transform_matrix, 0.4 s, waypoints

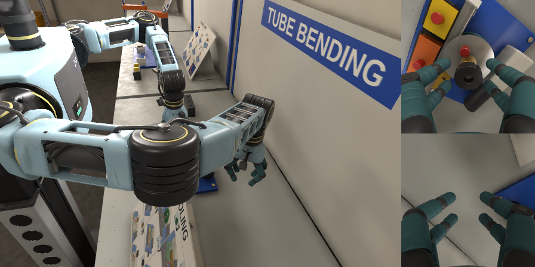R 539 -160 162, 0 0 -100, -86 52 0, 32, tips 18 -24 131, 19 24 131, -19 24 131, -19 -24 131. L 372 94 126, 0 0 -100, 84 54 0, 47, tips 18 32 131, 19 -32 131, -19 -32 131, -19 32 131. Base. Camera 315 -601 685, 16 77 -62, 98 -20 2
right matrix: -0.518 -0.856 -0.002 0.539 -0.856 0.518 0.003 -0.160 -0.001 0.003 -1.000 0.162; gripper: 0.032; thumb: 0.018 -0.024 0.131; index: 0.019 0.024 0.131; middle: -0.019 0.024 0.131; ring: -0.019 -0.024 0.131
left matrix: -0.537 0.844 0.000 0.372 0.844 0.537 -0.004 0.094 -0.004 -0.003 -1.000 0.126; gripper: 0.047; thumb: 0.018 0.032 0.131; index: 0.019 -0.032 0.131; middle: -0.019 -0.032 0.131; ring: -0.019 0.032 0.131
base: 0.000 0.000 0.000

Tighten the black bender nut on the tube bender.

right matrix: -0.518 -0.856 -0.002 0.539 -0.856 0.518 0.002 -0.160 -0.001 0.003 -1.000 0.162; thumb: 0.018 -0.024 0.130
left matrix: -0.990 0.138 0.003 0.372 0.138 0.990 -0.002 0.095 -0.003 -0.001 -1.000 0.125; gripper: 0.027; thumb: 0.019 0.020 0.131; index: 0.019 -0.020 0.131; middle: -0.019 -0.020 0.131; ring: -0.019 0.020 0.131
